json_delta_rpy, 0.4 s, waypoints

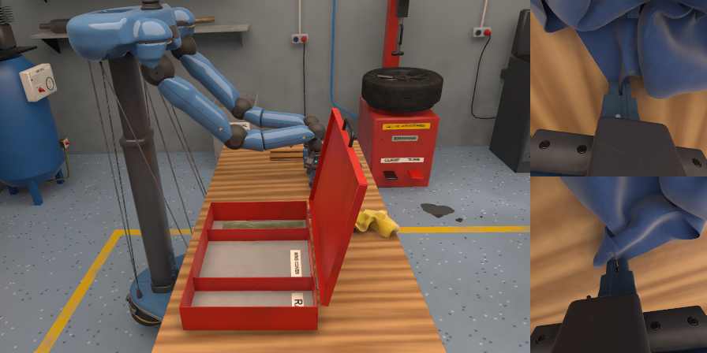R 632 -116 38, 0 0 -100, 98 -18 0, 2. L 623 41 14, 0 -1 -100, -30 -95 1, 2. Base. Camera 486 -1609 834, -4 89 -45, 100 2 -4

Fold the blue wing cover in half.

{"right": {"position": {"x": -7.5, "y": -10.0, "z": 18.8}, "rotation": {"roll": 0.0, "pitch": 0.0, "yaw": -4.4}, "grip": 0.03}, "left": {"position": {"x": -4.3, "y": 3.5, "z": 17.3}, "rotation": {"roll": 0.1, "pitch": 0.2, "yaw": -6.4}}}
